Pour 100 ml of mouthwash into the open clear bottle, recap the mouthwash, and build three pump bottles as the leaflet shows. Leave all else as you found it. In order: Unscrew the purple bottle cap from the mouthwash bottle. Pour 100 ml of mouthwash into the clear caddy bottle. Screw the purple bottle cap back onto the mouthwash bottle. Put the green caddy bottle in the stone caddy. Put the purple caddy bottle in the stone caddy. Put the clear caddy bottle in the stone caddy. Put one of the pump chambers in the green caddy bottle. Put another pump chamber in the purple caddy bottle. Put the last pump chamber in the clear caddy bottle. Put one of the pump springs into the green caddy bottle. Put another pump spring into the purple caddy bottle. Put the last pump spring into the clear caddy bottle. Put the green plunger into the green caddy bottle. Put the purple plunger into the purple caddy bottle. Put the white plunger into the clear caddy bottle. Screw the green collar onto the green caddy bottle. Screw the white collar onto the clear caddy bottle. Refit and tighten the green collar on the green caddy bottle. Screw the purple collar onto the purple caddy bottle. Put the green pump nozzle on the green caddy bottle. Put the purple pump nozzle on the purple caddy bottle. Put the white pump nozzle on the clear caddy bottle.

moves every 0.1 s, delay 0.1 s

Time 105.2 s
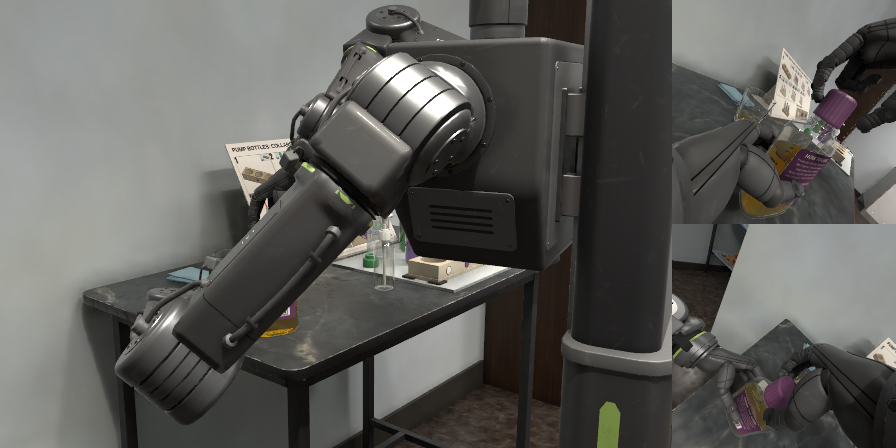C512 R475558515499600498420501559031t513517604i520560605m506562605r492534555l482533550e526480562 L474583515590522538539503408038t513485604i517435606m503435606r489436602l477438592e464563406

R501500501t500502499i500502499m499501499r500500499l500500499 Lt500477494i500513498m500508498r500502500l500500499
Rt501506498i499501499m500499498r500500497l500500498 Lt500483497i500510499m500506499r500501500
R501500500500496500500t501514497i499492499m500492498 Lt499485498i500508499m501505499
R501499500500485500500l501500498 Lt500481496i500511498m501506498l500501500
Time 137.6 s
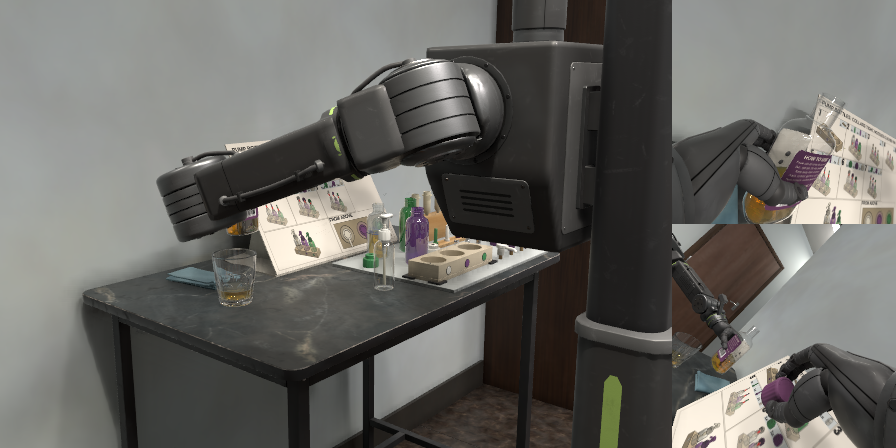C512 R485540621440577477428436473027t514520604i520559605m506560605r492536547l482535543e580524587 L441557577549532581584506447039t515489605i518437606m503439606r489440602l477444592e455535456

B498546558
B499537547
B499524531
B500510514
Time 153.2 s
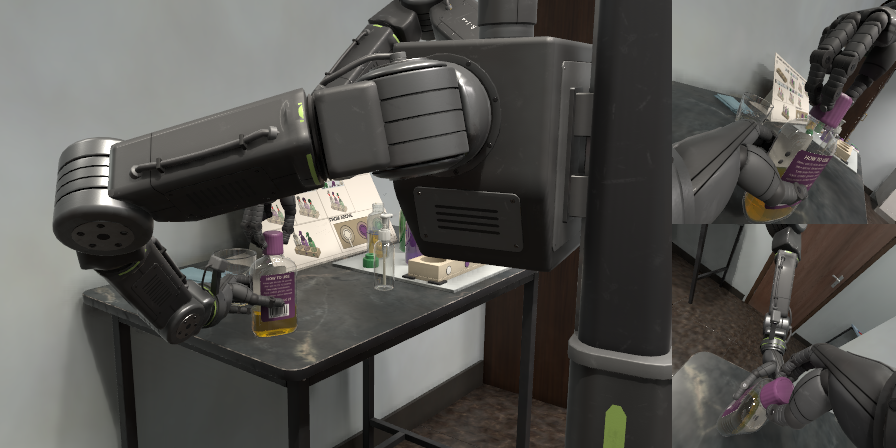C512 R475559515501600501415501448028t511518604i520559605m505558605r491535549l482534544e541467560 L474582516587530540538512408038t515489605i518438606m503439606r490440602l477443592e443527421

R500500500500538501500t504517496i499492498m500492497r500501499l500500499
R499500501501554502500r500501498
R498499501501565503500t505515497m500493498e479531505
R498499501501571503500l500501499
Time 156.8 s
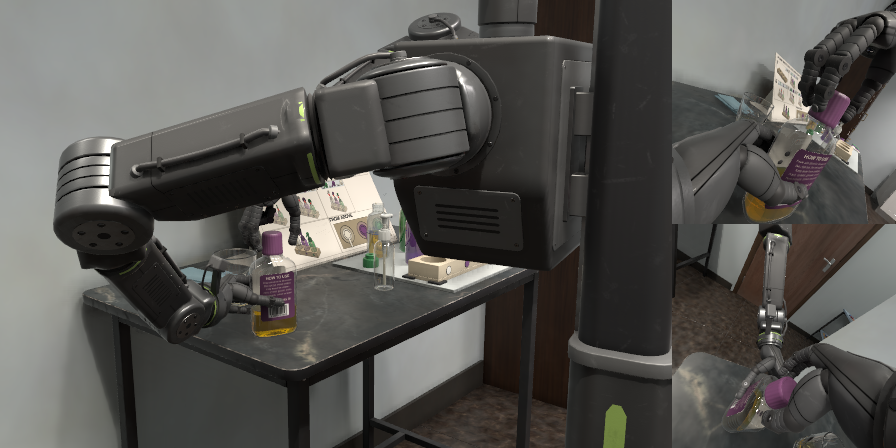C512 R475560515502600503418503443046t513510604i520569605m505569605r492534555l482533550e546485571 L473583516587530540538512408038t515488605i517437606m502439606r489440602l477443592e443527421

R499498499498441500500
R501498499498437500500
R502498498498434499500
R501498498498433499500e461522485
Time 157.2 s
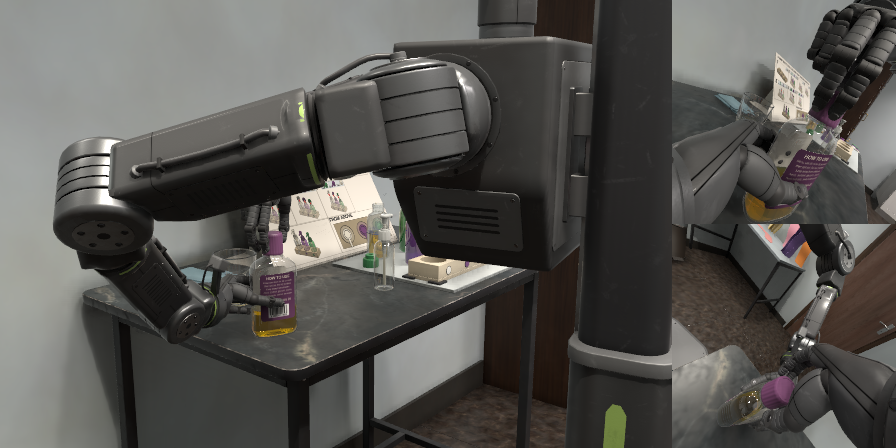C512 R475560516500600503471503404046t513510604i520569605m505569605r492534555l482533550e542500572 L473583516587530540538511408038t515489605i519437606m503439606r489440602l477443592e443527421

R501499498498433499500e453507477
R501499498499434499500e450488470
R501499498499436499500e449470462
R500498498500453499500e460468466
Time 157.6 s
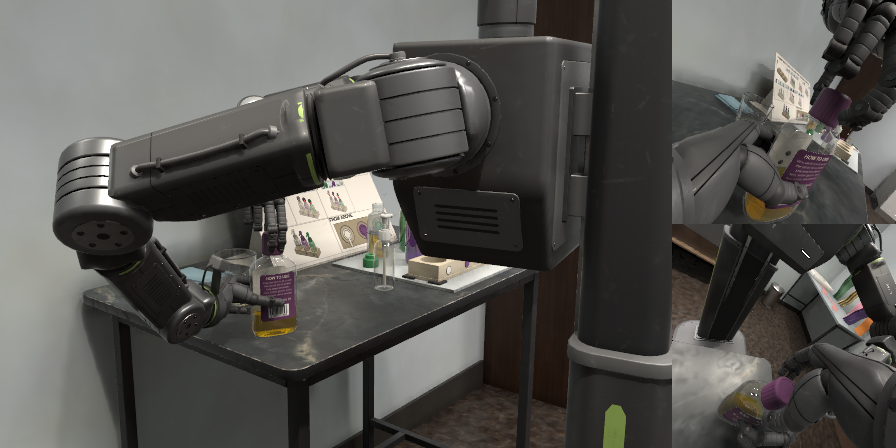C512 R475560515499600501542501409046t513510604i520569605m505569605r492534555l482533550e528499564 L473583516587530540538511408038t515489605i519437606m503439606r489440602l477443592e443526421

R500498499501472499500
hold
hold
hold
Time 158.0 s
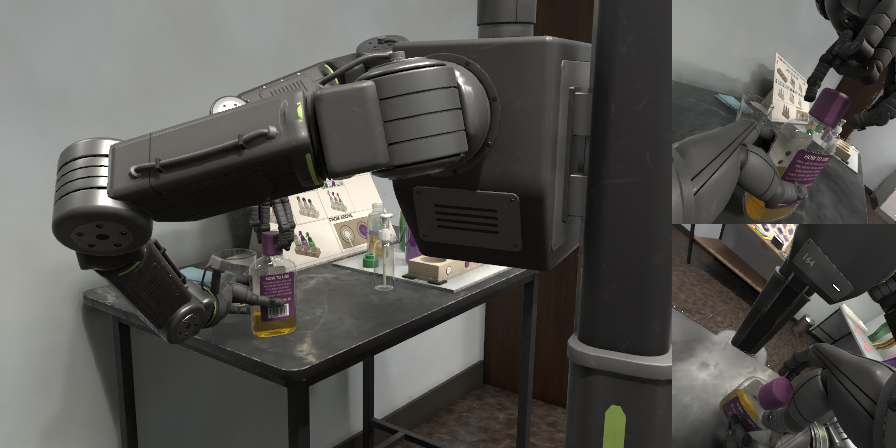C512 R475559515500600501563501422046t513510604i520569605m505569605r492534555l482533550e522493559 L473583516587530540538511408038t515488605i519437606m503438606r489440602l477443592e443526421

hold
R500499500t500505500i500495500m501495500
R499499499i500490500m501490500
Rt500505500i500495500m500495500
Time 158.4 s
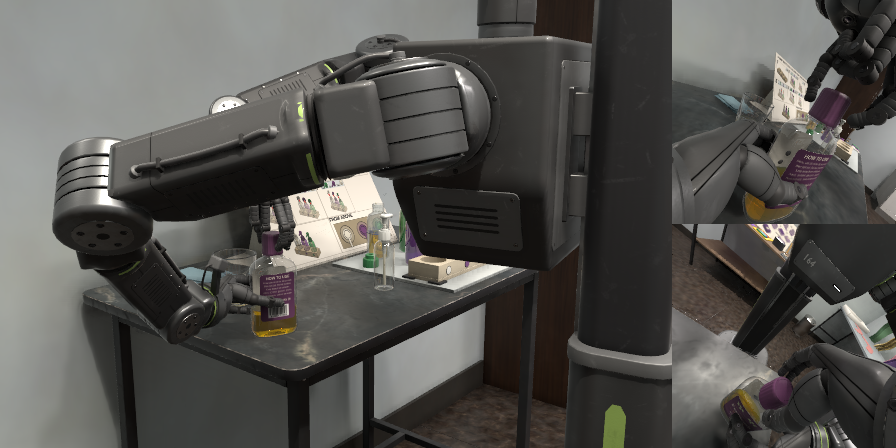C512 R474559515500600501563501422039t513513604i520564606m506564605r492534555l482533550e522493558 L473583516587530540538511408038t515488605i519437606m503438606r489440602l477443592e443526421

Rt500504500i500494500m500495500
Rt500504500m500497500
R501500500500502500500t500504500
R501500500500509500500t500508499i500495499m500496499
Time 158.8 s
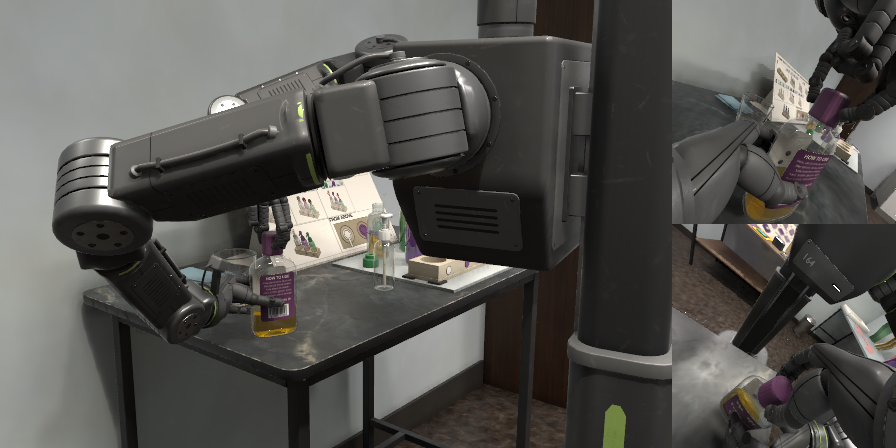C512 R474559515500600501563501422030t513517605i520560606m506559605r492534555l482533550e522493558 L473583516587530540538511408038t515488605i519437606m503438606r489440602l477443592e443526421

R501500500500519500500t502528490i498485495m499487494r500500498l500500498e511497508
R502500500500530501500t505542479i497477491m499480490
R502500500500539501500t505535485i497481493m499485493r500500497l501500498
R502499500499544501500t505526491i498485496m500489496l501501498e531499521
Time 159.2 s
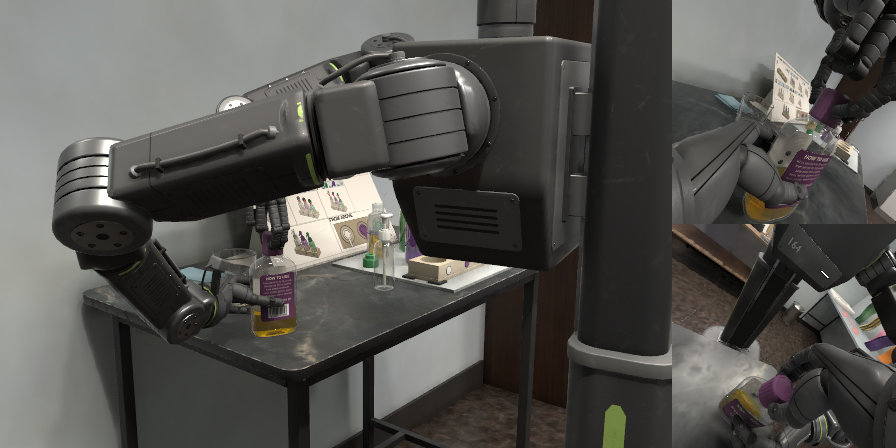C512 R474559515500600502539502408024t510521604i520558605m505557604r492534553l482533548e526492562 L473583516587530540538511408038t515489605i519437606m503438606r489440602l477443592e443527421

R501499500499547501500t506517495i499490497m500493498r500500498
R501499500499548501500t505509498i500494499m500498499r500500498l500500498e534501520
R501499499499548501500t504499500i499498500m500502501r500500498l500500498
R501499499499548501500t502497500i499500500m500503501r500500498 Lt500466491i499516496m501509498l501502499
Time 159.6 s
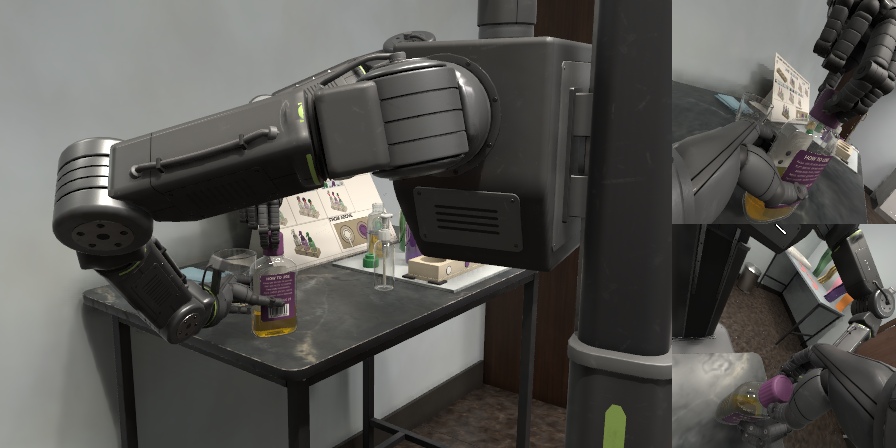C512 R474559515500600502488502401027t512518604i520559605m505557604r492533551l482533546e537491568 L473583516587530540538511408038t515489605i519437606m503439606r489440602l477443592e443527421

R501499499499548501500r500501499
R501500499500549501500t503502500i500499500m500501500r500501501l500500501e517472499
R501499499500548502500t503511499i500496499m500496499l500500502e510464491 Lt499467491l500501500
R501499498499545502500t503523494i499489497m500490496l500500501e502459484 Lt499468492i499516497r500502500
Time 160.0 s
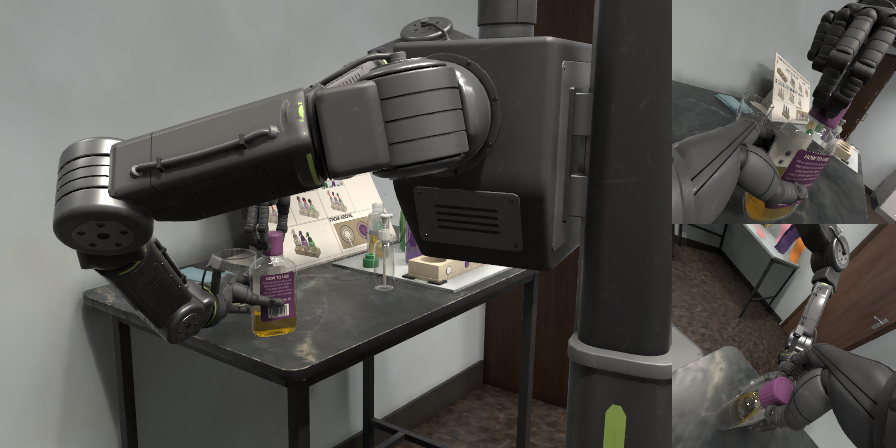C512 R474560516501600503438503421029t513517604i520559605m505559605r492534551l482534546e543482569 L473583516587530540538511408038t515489605i519437606m503438606r489440602l477443591e443526421

R502498497499540501500t504533487i498483494m499485493r500501499l500500499e498465483
R503499496499539501500t504530489i498484495m499487495r500500498e501492497 Lt499469493i499515497m500508498
R502499497499541501500t504527491l501501498e504522511 Lt499471493i499514497
R500498499500545502500t504522493i498486496m500490497r500500498 Lt500473494i499512497m500507498
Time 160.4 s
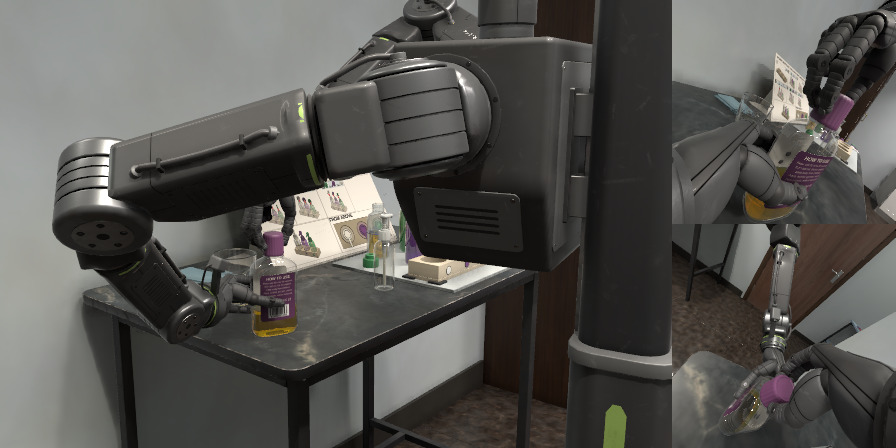C512 R475560515502600502410502456025t511520604i520558605m504557604r492535550l482534545e544477567 L474582516587530540538512408039t514489605i518438606m503439606r489440602l477443591e443527421

R498498501500548503500t505517496i498489498m501492498r500501498l500501498 Lt500474495i499511498m500506498l500501500
R497498501500543503500t505512498i499492499m501495499 Li499510498
R498498499500529503500t505509498i499494498m501496499 Lt501472494i499512498
R499498499t506507499i499495499m500497499r499501499 Lt501471493m500507498
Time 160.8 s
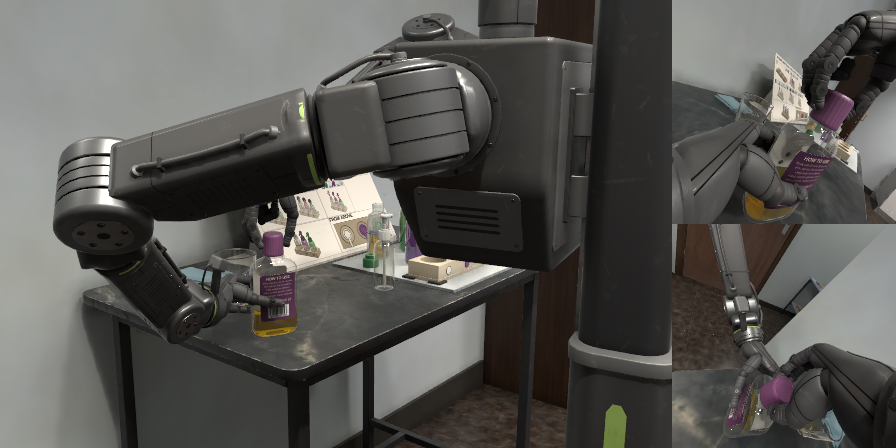C512 R475560515500600500400500500026t509518604i521557606m506557605r492535548l482535543e541485569 L473582516587530540538512408039t514489605i518438606m503439606r489440602l477443591e443526421

Rt507506499i499496499m500498499r499500500 Lt501469493i500514497
Rt506505500i499497500r500500501l500500501 Lt502466491i500516496m500509498r501503499l500502500
Rt505504500m500498500r500499502l501499502 Lt502461488i499519495m500510497r501504499
R500499500501502500500t503503500i499498500m500498500r500499503l501499503 Li499518495
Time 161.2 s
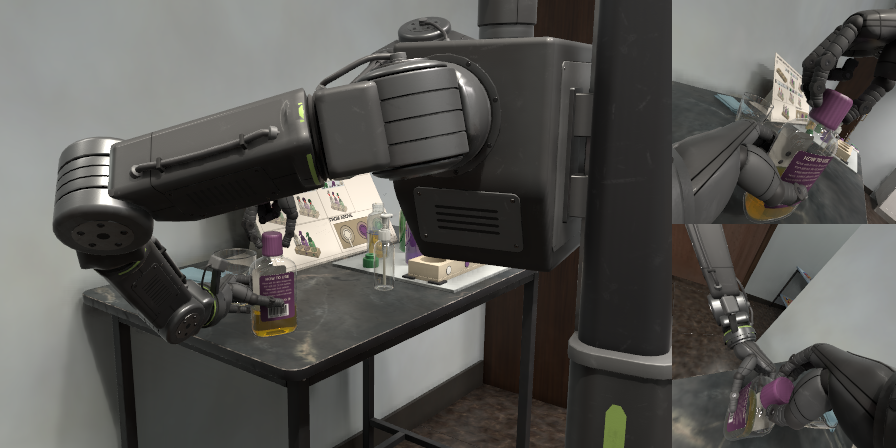C512 R474560515500600501400500505028t512517605i520557606m506558605r492535549l482535544e541485568 L473582516587530540538512408038t515489605i518438606m503439606r490440602l477443592e443527421

R500499499500510500500m500499500r500499503 Lt502462488
R500499499500520500500t502503499i500499499l500499502 Lt502464489i499517495
R501500499500528500500r500500502 Lt501468491i499516496m501508497r500503500
R501500499500532501500r500500502l500500502e475500487 Lt501471493i499514497m501508498
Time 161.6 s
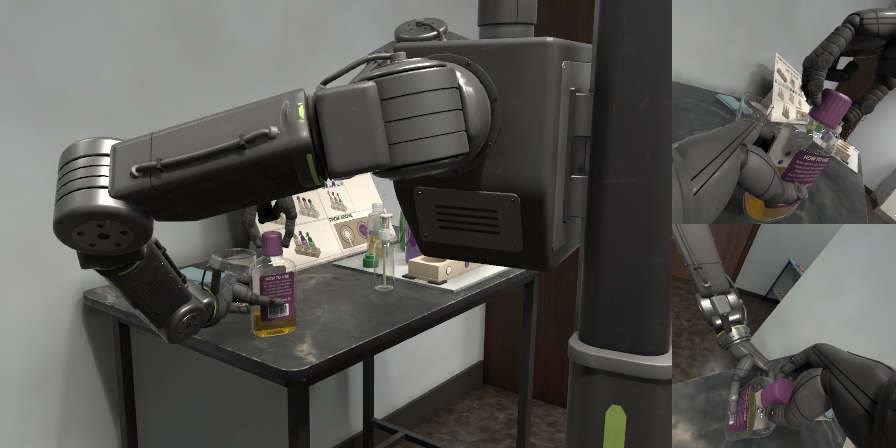C512 R474560515500600501402500521029t512517604i520557605m506559606r492534552l482533547e537486567 L473583516587530540538512408038t515488605i518437606m503438606r490440602l477443592e443527421

R501499499501525501500t502505500m499496499 Lt500473494i500514497m501507498
Rt502511498i499496499m499493497
Rt502518496i499492498m499489496r500500498l500500498 Lt500474494i500514497
R501499500500502500500t503521494i498491498m500487495
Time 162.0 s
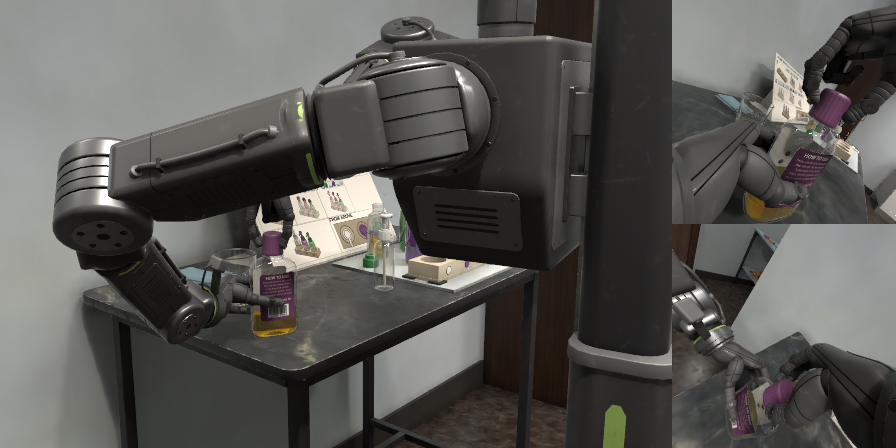C512 R474560515500600501409499542026t512519604i520556605m505559605r492534553l482533548e532485564 L473583516587530540538511408038t515488605i518437606m503438606r490440603l477443592e444527421

Rt503518496i499493499m500489496 Lt500472494m500508498
Rt503514497i499495499m500491497r500500498l501501498 Lt500468491i499517496m500509497r500504499
R501499499500505500500t503508499i500498500m499493498r500500498e495497495 Lt500466490i499518495m500510497l500502500
R501500499500515500500t502506499i499499500m499494499l501501498e486487486 Lt500466491i499518496
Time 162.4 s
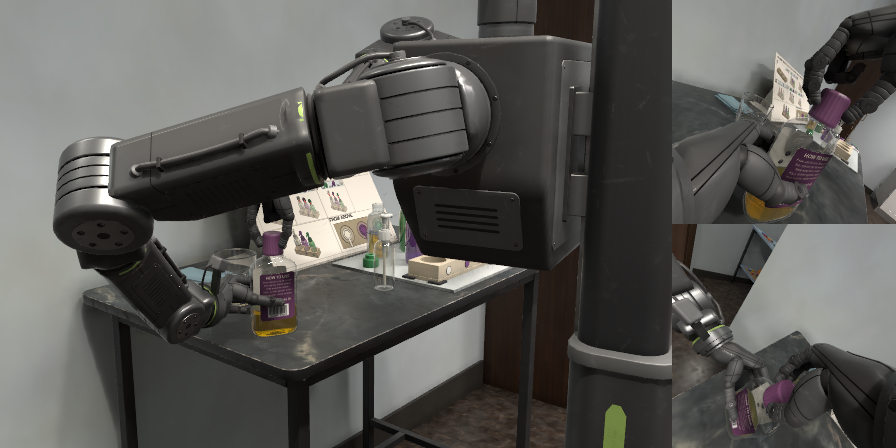C512 R474559515500600501410499543026t512519604i520555605m506559606r492534550l482534545e532485564 L473583516587530540538511408038t516488605i518437606m503438606r489440602l477443592e443526421

R501500499500525500500t502505500m499495499r500501498l500501499e478478475 Lt500465490
R501500499500531500500t502504500i499500500r500501500e473472466
R501500500501529500500t501502500i500501500m500496499r500500501l500499501e476475468 Lt500467491i500517496
R501500500501520500500t501501500r500500502l500499502 Lt499470493i500516497m501509498
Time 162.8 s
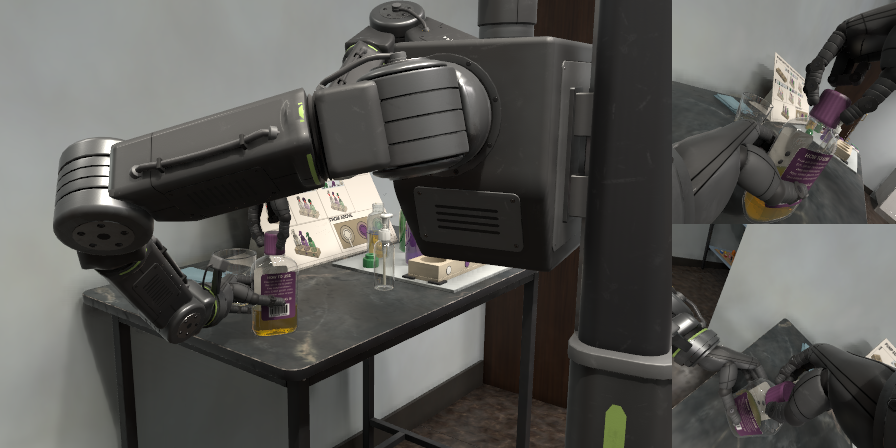C512 R474560515500600501426499567025t514520605i519555605m505559606r492535549l482535544e525477555 L474582516587530540538512408038t516488605i518437606m503438606r489440602l477443592e443527421

Ri501500500m500497499r500499502l500499503 Lt499472494i500515497m501508498
Rt499500500r500500502 Lt499473494i500514497r500503499
Rr500500502 Lt498476495i500512497m500506498r500502500
Rr500500502l500500501 Lt498479497i499510498
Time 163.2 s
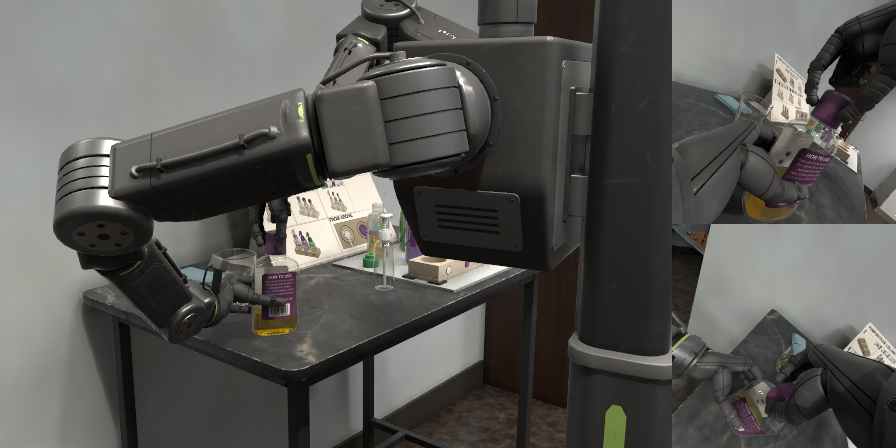C512 R474560515500600501432499573025t514519605i520555605m506559606r492535552l482534547e523476552 L474582516587530540538512408039t516489605i518437606m503438606r489440602l477443592e443527421

R502500500500501500500 Lt497481497m500505499
R501500500500509500500l501499501e494492489 Lt498476495i499512497m500506498r500503499
R501500500500519500500e487485475 Lt498473494i500513497m500507498
R501500499500528500500r500500501e483478464 Lt498472494i500514497
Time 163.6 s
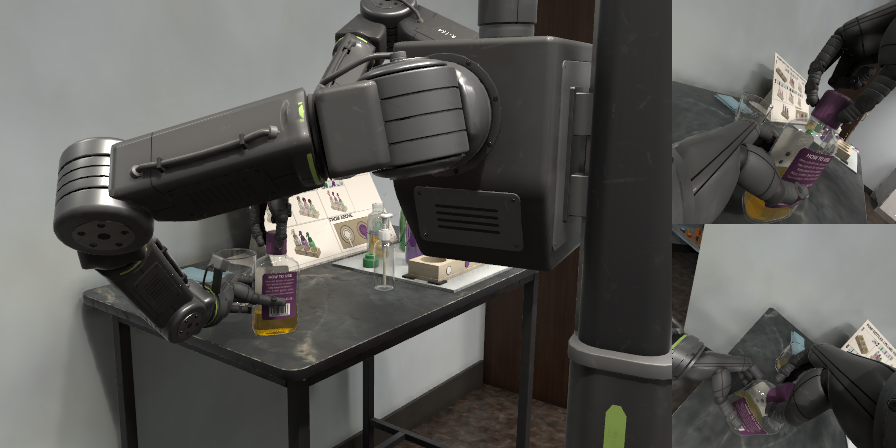C512 R474560515500600501438499579026t513519605i520555605m506559606r492534553l482533548e521474549 L474582516587530540538512408039t516489606i518437606m503439606r489440602l477443592e443527421

R501499499500531500500e483478461 Lt499468492i499515497m500508498
R501499499500524501500t500500499 Lt499467491i499516496
Re493491482
R502499500500506500500 Lt499469492i500515497
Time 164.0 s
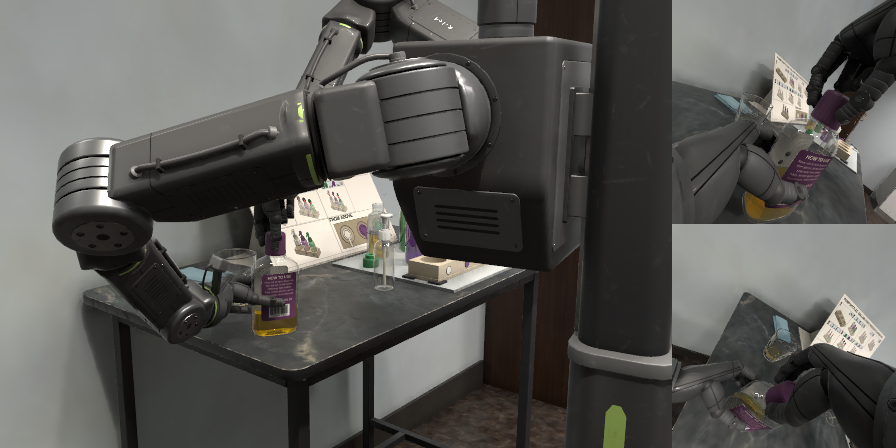C512 R474560515499600501462499593027t513518604i520555605m506560606r492534554l483533548e517468539 L474582516587530540538512408038t515489605i518438606m503439606r489440602l477443592e443527421

hold
Rt500502500
Rt500505500i499499500m500495499r500500499 Lt499471493i499514497
Rt500504500m500496499 Lt499473494i499512497m500507498
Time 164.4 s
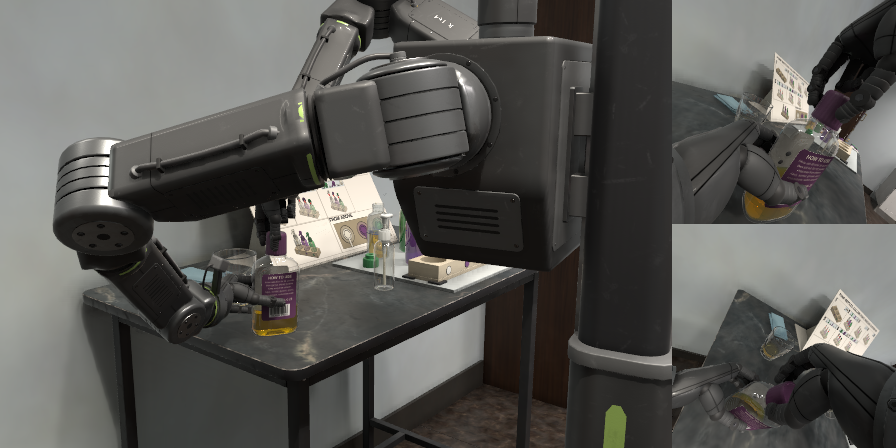C512 R474560515500600501465499593026t513519604i520555605m506560606r492534554l483533548e517467538 L474582516587530540538512408038t515489605i518438606m503439606r489440602l477443592e443527421

Rt500498500i500505500m499501499r500499500 Lt499474495
Rt499492500i500511500m499506499r500500502l500500501 Lt499475495m501506499
Rt499490500i500513500m499508499 Lt499473494m501507498
Ri500509500m500507500l500500501 Lt499471493i499514497
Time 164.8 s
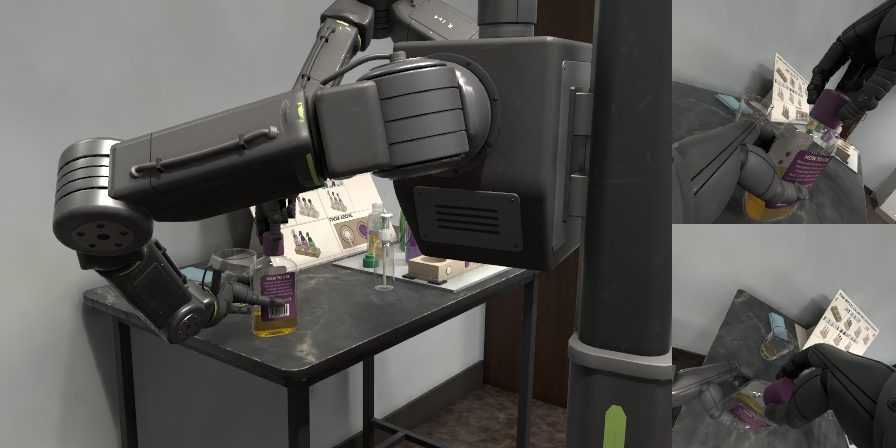C512 R474560515500600501464499593039t512514604i520564606m505565605r492534555l482533549e517467538 L473583516587530540538511408039t515489605i518437606m503438606r489440602l477443592e443527421

R501499501t500496500m500503500l500500501 Lt499470493m500508498
Lt499468491i500516496r501503499
Lt499467491m500509497
R501500500500497500500 Lt499468491
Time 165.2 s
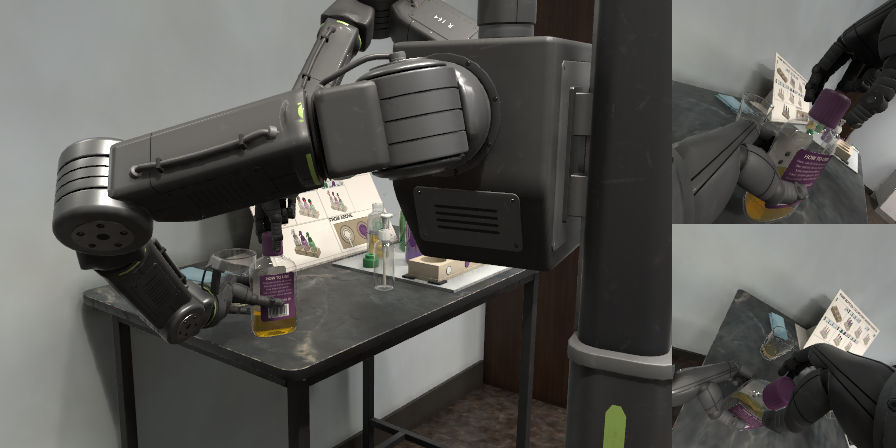C512 R474560515500600501464499593046t512510604i520569605m505569605r492534555l482533550e517467538 L473583516587530540538511408038t515488605i518437606m503438606r490440602l476443592e443527421

R501500499500491500500
R501500500500479500500
R501499500500463500500e518495518
R502499500500448500500
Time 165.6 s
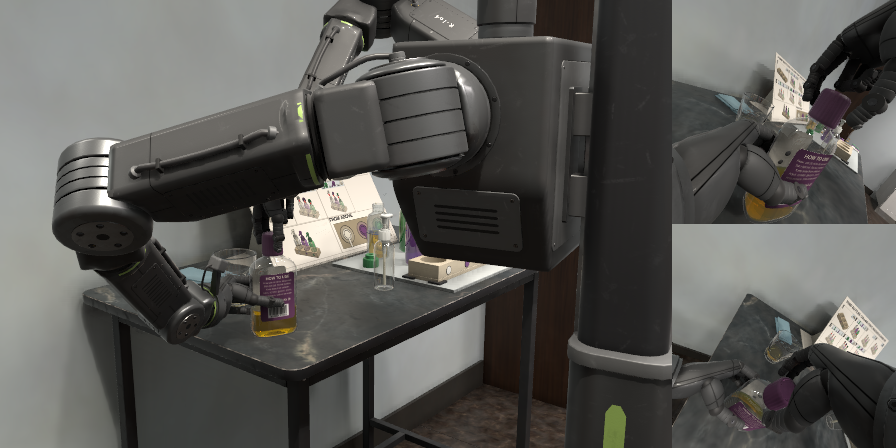C512 R474560515500600501447499585046t512510604i520569605m505569605r492534555l482533550e520467541 L473583516587530540538511408038t515488605i518437606m502438606r490440602l476443592e443527421

R503499499500439499500e538515551
R503500499500436499500e547534566
R502500500500435500500e552544567
R501499502500435501500e553541556
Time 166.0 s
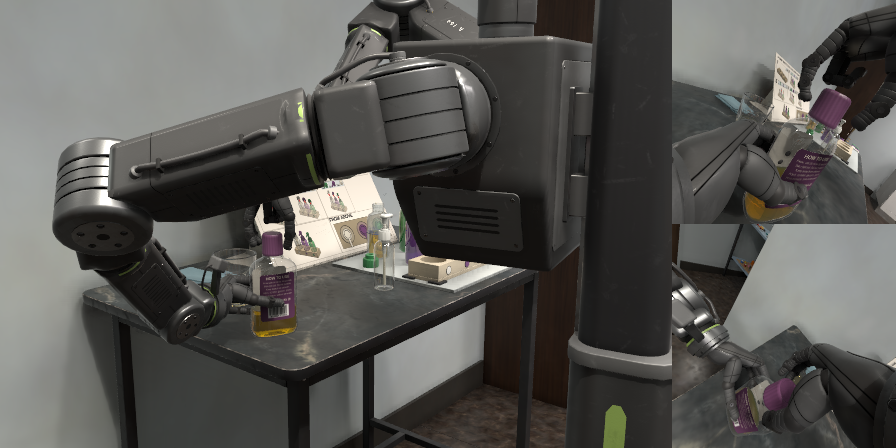C512 R474560515502600501405501532046t512510604i520569605m505569605r492534555l482533550e532473558 L473583516587530540538511408038t515488605i518437606m502439606r490440602l476443592e443527421

R502499501500434500500e547536542
R502499501500436500500e535525527
R501499501499441501500e522511514
R499498501498446502500e511510508
